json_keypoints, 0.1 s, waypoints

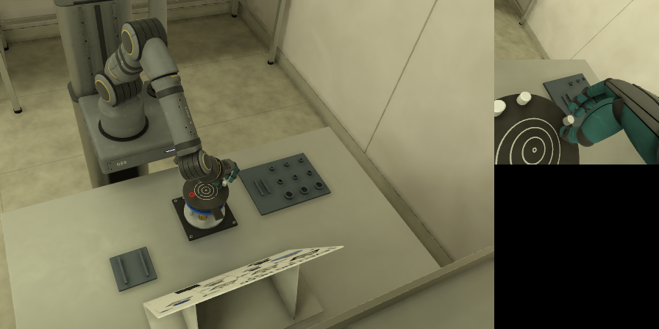R 392 188 126, -4 10 -99, -33 94 11, 24, tips 12 21 104, 20 57 105, 5 58 105. Base. Camera 1064 -196 1085, -55 37 -75, 44 89 12
{"arm": {"points": [396.2, 176.6, 245.2, 399.0, 168.0, 123.6, 384.8, 208.9, 128.2], "thumb": [12.5, 21.4, 104.3], "index": [20.4, 57.0, 105.0], "middle": [5.3, 58.1, 105.3]}, "base": [0.0, 0.0, 0.000]}

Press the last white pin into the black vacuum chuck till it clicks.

{"arm": {"points": [396.1, 179.4, 277.0, 399.5, 169.8, 155.5, 385.2, 211.0, 159.7], "thumb": [12.6, 20.6, 104.4], "index": [20.4, 58.0, 105.0], "middle": [5.2, 58.0, 105.4]}, "base": [0.0, -0.8, 0.000]}
